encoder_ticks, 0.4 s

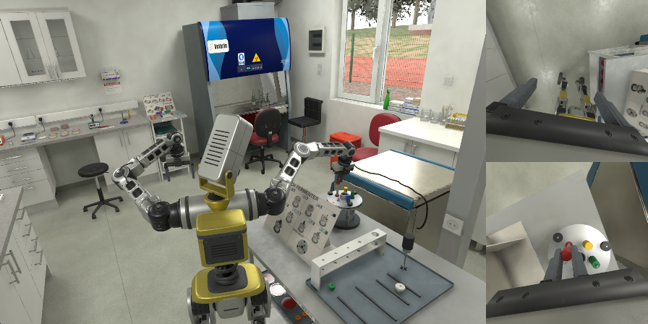R joints 116 32 108 53 69 81 88, 403 -660 244, 28 6 -96, 19 -98 -1, 17. L joints 107 39 -74 99 -71 114 -114, 407 165 372, 0 0 -100, 0 -100 0, 110. Torso joints 488. Base. Camera -980 9 1004, 92 -10 -39, -14 -99 -7
3368,2413,3275,2651,2838,2965,3055,17,3266,2492,1208,3169,1236,3343,745,110,488,0,0,2048

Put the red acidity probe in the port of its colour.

3312,2428,3343,2672,2852,2896,3024,0,3265,2492,1207,3171,1235,3342,746,110,490,0,0,2048
